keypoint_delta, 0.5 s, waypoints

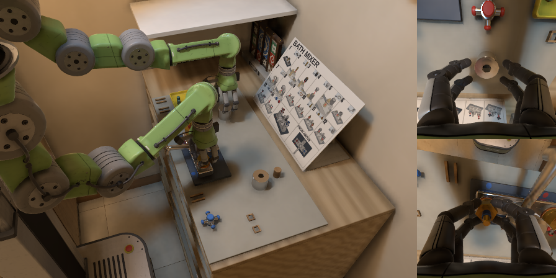R -18 809 692, 0 100 0, -48 0 87, 14, tips 19 -16 145, 18 15 144, -18 16 145, -18 -15 144. L 64 822 980, 0 100 0, -33 0 94, 55, tips 19 36 146, 18 -35 147, -18 -35 146, -18 35 147. Base. Camera 896, 0 72 69, 100 0 0

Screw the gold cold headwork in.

R500499500473500513526500487t500532481i500458471m500456469r500542470 L500500500498500504501500495t499500500i500500499m500500500r500500500 B500500500
